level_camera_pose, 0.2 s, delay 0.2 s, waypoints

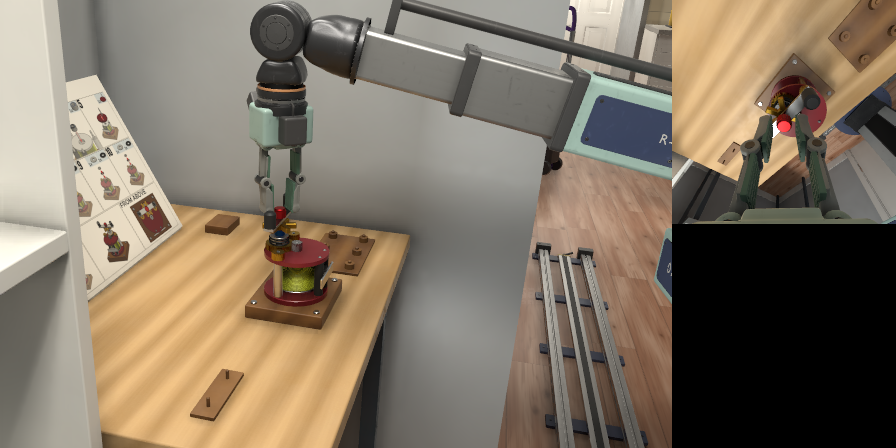R -64 311 874, 0 100 0, 88 0 48, 25. Base. Camera 466, 2 36 93, 100 -4 0
R484578468500600500588500548025 B500500500

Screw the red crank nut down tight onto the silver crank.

R484578469500600500504500600025 B500499500
